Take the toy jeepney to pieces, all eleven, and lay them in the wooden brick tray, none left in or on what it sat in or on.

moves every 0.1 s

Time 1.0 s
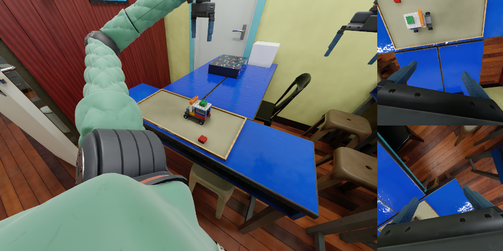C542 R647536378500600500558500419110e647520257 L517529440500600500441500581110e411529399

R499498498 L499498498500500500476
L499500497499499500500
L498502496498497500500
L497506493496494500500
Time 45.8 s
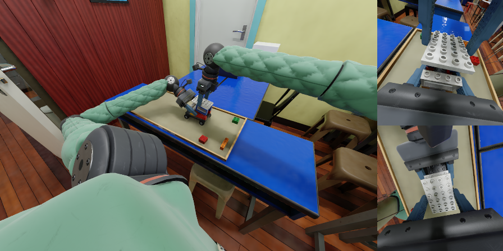C542 R519588389486599510555500584063e615534293 L517603390572551452445499417063e370602357

R502498497503500504500
R502498497503500504500
hold
hold
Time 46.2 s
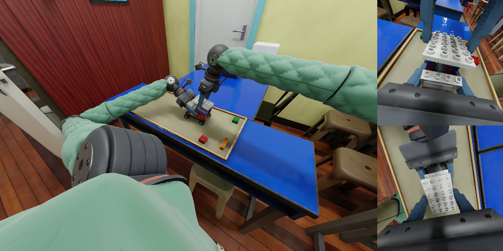C542 R520588388481597513555500584063e619537291 L517603390572550452445499417063e370602357

hold
R500497499
R500496499
R501494498
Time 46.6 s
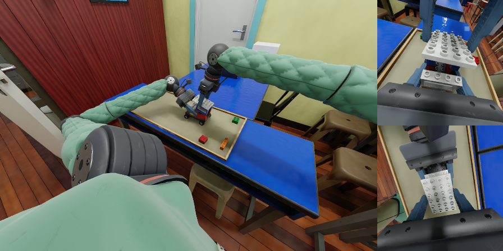C542 R520587388482598512555500584063e619537291 L517603390572550452445499417063e370602357

R501492497
R501490497
R501491498e496496502 L500498499
R501491498
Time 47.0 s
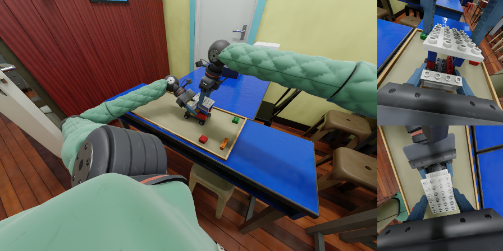C542 R520584388482598512555500584063e619535291 L517603390572550452445499417063e370602357

R501491498
R501491498
R501491498
R501492498
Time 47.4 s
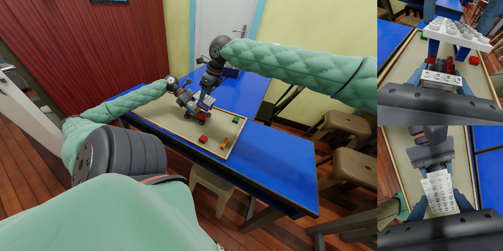C542 R521581387482598512555500584063e619533290 L517603390572550452445499416063e370602357

hold
R500497498
hold
hold
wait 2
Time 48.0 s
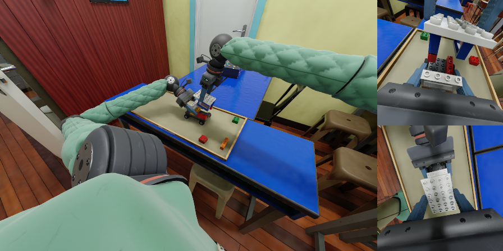C542 R521580387482598512555500584063e619532290 L517603390572550452445499416063e370602357

L500498499500500500519
hold
hold
hold
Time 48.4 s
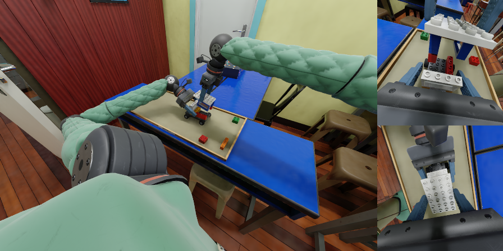C542 R521580387482598512555500584063e619532290 L517603390572550452445499416082e370602357

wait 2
R500498499501499500500 L497497500
R500498499501497500500 L495495501
R500497498502495500500 L491493504
R500497498504494500500 L488490507
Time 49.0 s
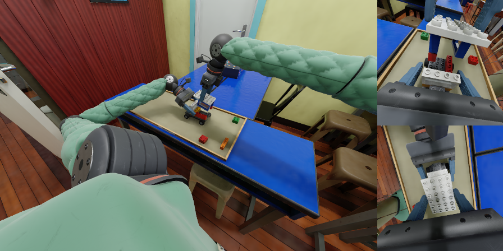C542 R521580387481597513551499586063e620533290 L515602391572550452445499416082e369602356

R501496498506492499500 L485488509e499505496
R501495498506489499500 L484487508
R501495498507487499500 L485486508
R501495497508486500500 L487486507
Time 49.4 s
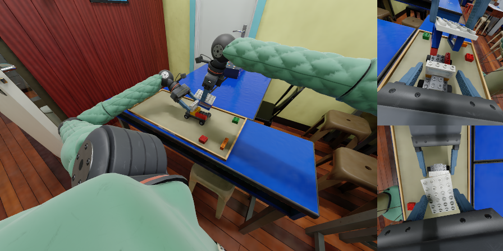C542 R522579387480596519538490592063e622534288 L509597395572550452445499416082e369603354

R501494497509485500500 L491485505501500501500
R500494497509485499500e505506497 L495483502502500502500e502495506
R500495497509485499500e504505497 L498481500502500503500e504494509
R501495497509485499500 L499481499502500503500
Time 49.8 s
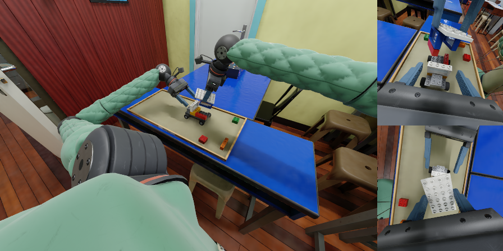C542 R522577386476594526518478596063e626536285 L506591397571553453445499416082e369602355

R500495497509484499500 L501481498
R500494496508485499500 L501481498502500502500
R500494496508485499500 L500481499502500503500e504490511
R500494497509485499500 L500480499502500503500e505490512
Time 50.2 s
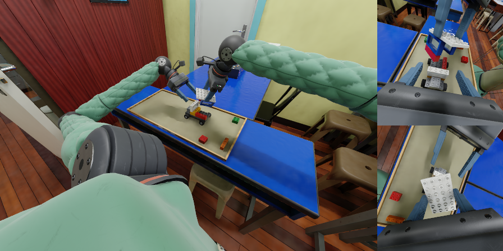C542 R522576385471591531496467594063e630539283 L506584397569557455445499416082e369598359

R500494497509485499500 L501481499502500503500e505490512
R500494497509485500500 L501481499502500503500e504489511
R500494496509484500500 L500481498502501503500e505489511
R500495496508484499500 L500481498502501503500e505490511
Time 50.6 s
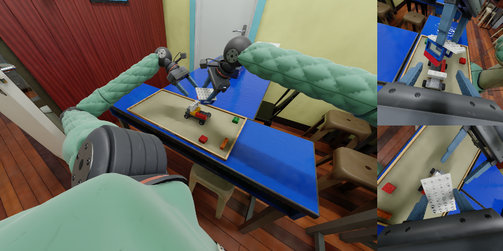C542 R522574385464586535475455586063e633544280 L507577397566561456445499416082e371594363

R500495497508485499500 L500482499502500502500
R499495497509485499500 L500484499501500502500
R499494496509485499500 L500487499501500502500
R500494495508485499500 L500491498
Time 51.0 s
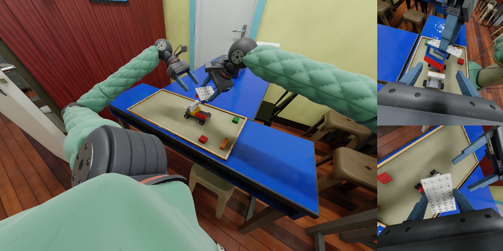C542 R522572384458583537457446572063e635548279 L507570397564564457445499416082e372590366

R500494496508485500500 L499495498
R500494496509485500500
R500495496508486499500e502511499 L500498499
R500495496507488499500
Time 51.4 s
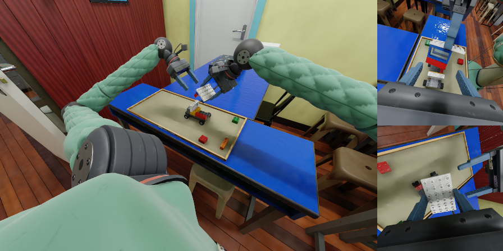C542 R522571383450579536442439554063e637554277 L507570397564564457445499416082e372590366

R500495497506491500500
R500497497505492500500
R500497498503494500500
R500498498502497500500
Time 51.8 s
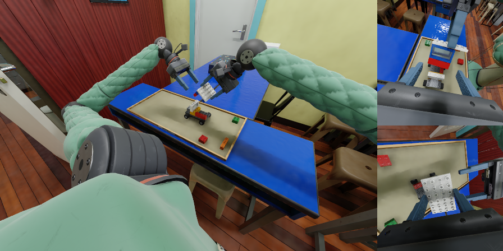C542 R522570382447577536437436544063e638556276 L507569397564564457445499416082e372590366

hold
hold
hold
L501499498
L502500498501501500500
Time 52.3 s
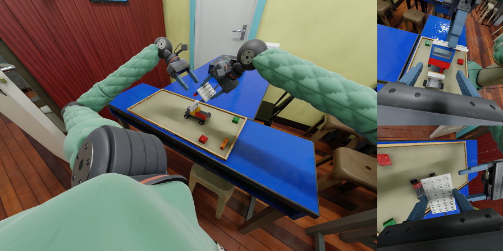C542 R522570382446576536436435542063e638557276 L507570397564564457445499416082e372590366

L504503497502501499500
L506505496502502499500
L507506495502502498500
L508506495502502498500e504501503
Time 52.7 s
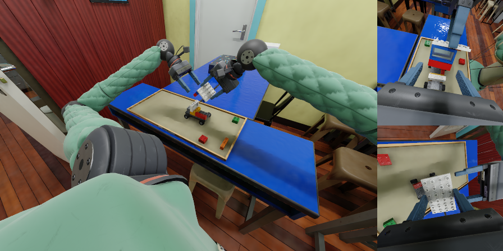C542 R522570382446576536436435542063e638557276 L509572396564564457443502418082e373589367

L508506495
L508505495501501499500
L506505495501501500500
L505505495
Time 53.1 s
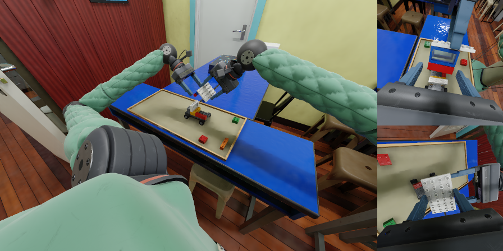C542 R522570382446576536436435542063e638557276 L512575395564564457442504419082e373589367

L505504495
L505503495
L503502496
L502501497
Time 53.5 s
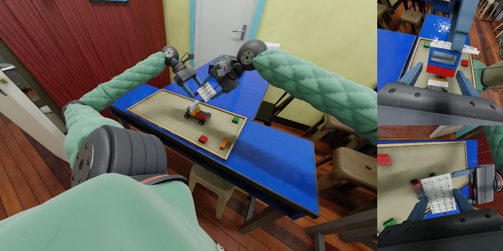C542 R522570382446576536436435542063e638557276 L514577393564564457442504419082e373588368

hold
hold
hold
L500498498500500500493
hold
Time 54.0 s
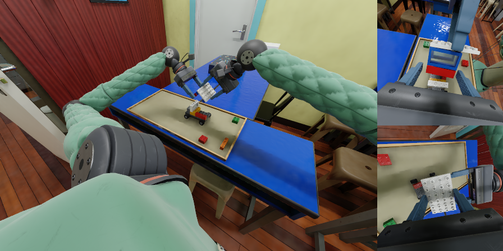C542 R522570382446576536436435542063e638557276 L515578393564564457442504419076e373588368

hold
L499498499501500500493
hold
L500498499500500500493
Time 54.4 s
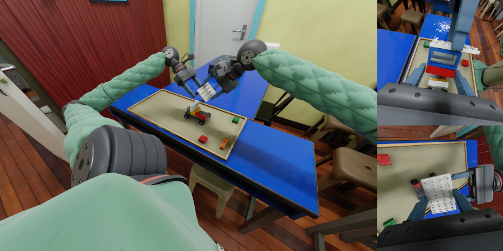C542 R522570382446576536436435542063e638557276 L515578393564564458442504419063e373588368

hold
L500499499500500500493
hold
R499498498500499500500
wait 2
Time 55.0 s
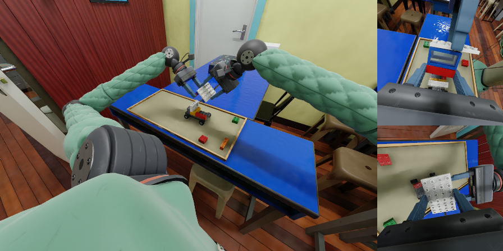C542 R522570382446576535436436542063e638557276 L515578393564564457442504419063e373588368

L500498499503500503500
L499498499505499506500e504494507
L499498499506499508500
L499498500506500508500
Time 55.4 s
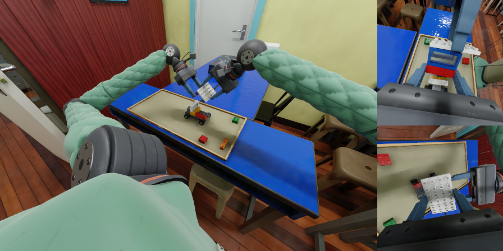C542 R522570382446576536436435542063e638557276 L514577393559571461442504419063e374586370

L499498500506500508500
L499498500506500508500
L499498499506500508500
L499498499506500507500
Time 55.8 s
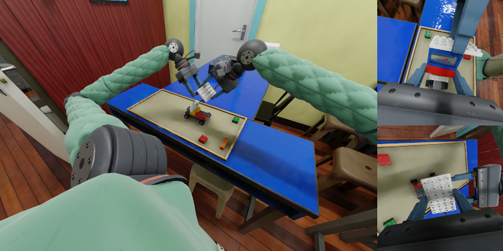C542 R522570382446576536436435542063e638557276 L514577394551580467442504419063e376581373

R499498499 L499499499506500507500
L499499499506500508500
L499498499507500508500
L500498499507500508500
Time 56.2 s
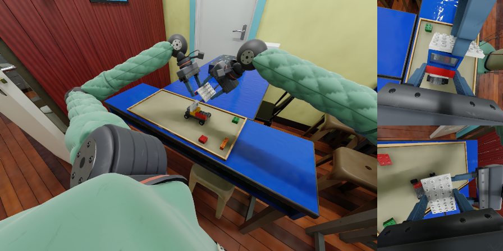C542 R522570382446576535436435542063e638557276 L513577394542587474442504419063e378576376

L500498499507500508500e509489511
L500498499506500508500
hold
L500499498502500502500
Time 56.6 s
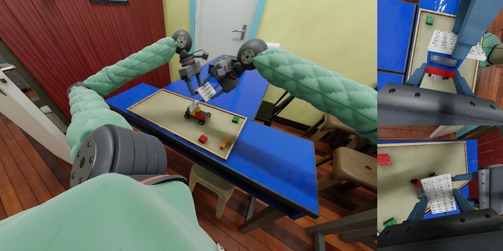C542 R522570382446576536436435542063e638557276 L513577394533592481442504419063e380572380

hold
hold
hold
L500500498
L499502499
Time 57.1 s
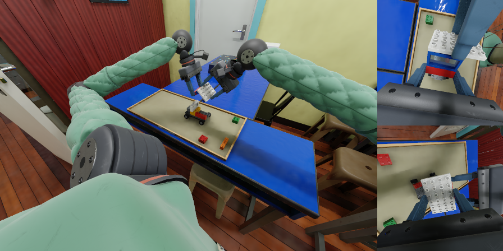C542 R522570382446576535436436542063e638557276 L513577394533592482442505419063e380572380

L498503500
L497503501
L497503501
L498502500
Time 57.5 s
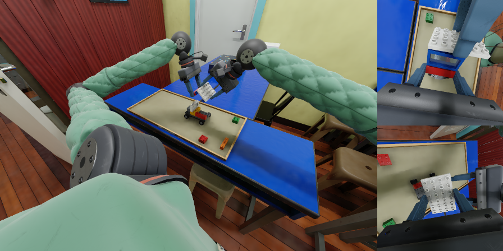C542 R522570382446576535436435542063e638557276 L512578395533593482442505419063e380573379

L498501500
L498500500
L498499500
hold
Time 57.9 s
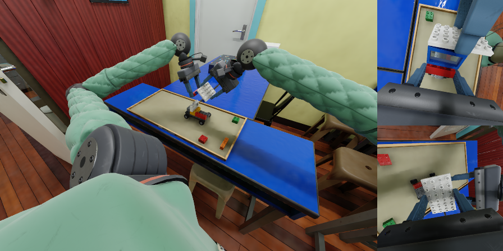C542 R522570382446576535436435542063e638557276 L511579396533593482442505419063e379573378

hold
hold
L498499501500500501500
L495501505500499502500
L490503511501499503500
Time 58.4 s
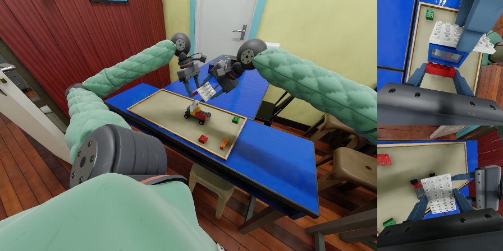C542 R522570382446576535436435542063e638557276 L510580397532593482442504419063e379573378

L486504516502499505500e499502499
L484506519502498506500e499502499
L483507521502498507500e500500500
L482508522503498507500
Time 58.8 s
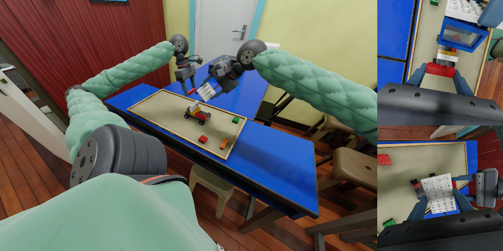C542 R522570382446576535436435542063e638557276 L504583405525596484444501417063e378575377

L483507521503498507500
L483510520503499506500
L484514519504499506500
L484519519504499507500e499501499
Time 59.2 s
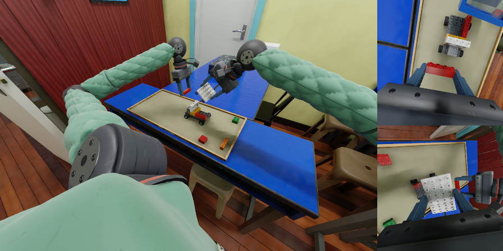C542 R522570382446576535436435542063e638557276 L497588414517598489445500416063e377574376

L485522517504500507500e499501499
L486524516505500507500e497499498
L486525516505500507500e497498498
L486525515505500507500e499499499
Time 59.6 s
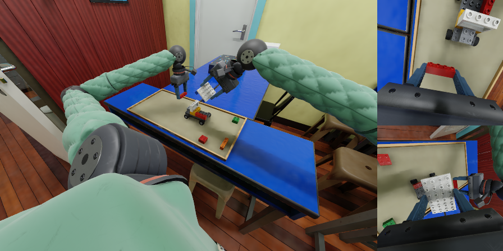C542 R522570382446576535436435542063e638557276 L491599421507600495446499416063e376575374

L487522513504500506500
L491518509503500504500
L494514505502500502500
L497511502502500501500
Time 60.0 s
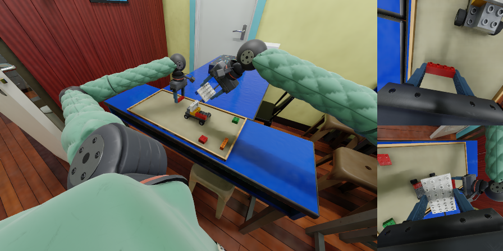C542 R522570382446576535436435542063e638557276 L487608426500600499446499416063e375575373

L499508500
L500507499
L500507498
L500507498
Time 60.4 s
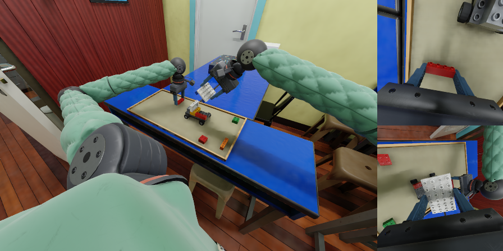C542 R522570382446576535436435542063e638557276 L487612426500600500446500416063e374574373

L500506499e502501502
L500503499
L500501499
hold
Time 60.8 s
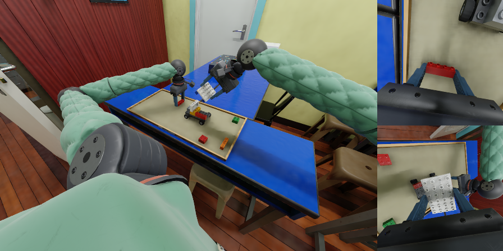C542 R522570382446576535436435542063e638557276 L487614426500600500446500416063e374575372

hold
hold
L500498499500500500519
hold
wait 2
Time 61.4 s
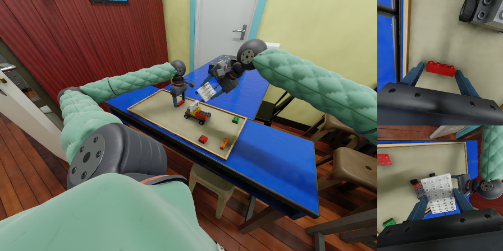C542 R522570382446576535436435542063e638557276 L487614426500600500446500416082e374575373

hold
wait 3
L500495499
L500492499
L500487498
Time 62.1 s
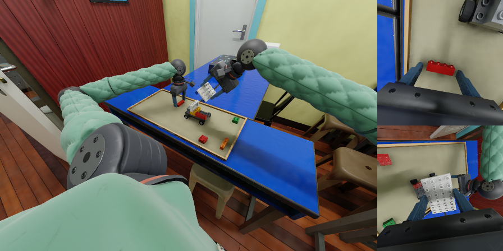C542 R522570382446576535436435542063e638557276 L487613426500600500446500416082e374575373

L500482497499500499500
L503477494498500497500
L506474491496501494500e504502503
L510472486494501491500e502506501
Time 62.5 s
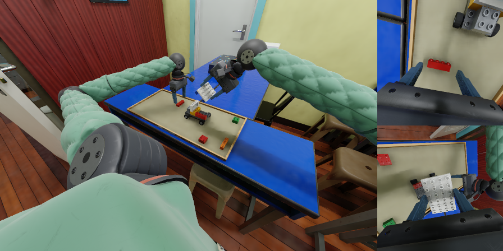C542 R522570382446576535436435542063e638557276 L488605424504600497445499416082e374575373

L513470482493501488500e502508500
L515469479492501486500e501507499
L515468479491501486500e500506499
L515468479490501486500e501506500
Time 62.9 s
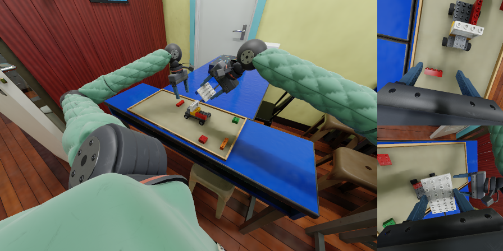C542 R522570382446576535436435542063e638557276 L494593417522596486444501417082e374579372

L515469478491501485500e501507499
L515469478491501485500e501508499
L514468478491501485500e500507498
L515467479490501485500e502506500
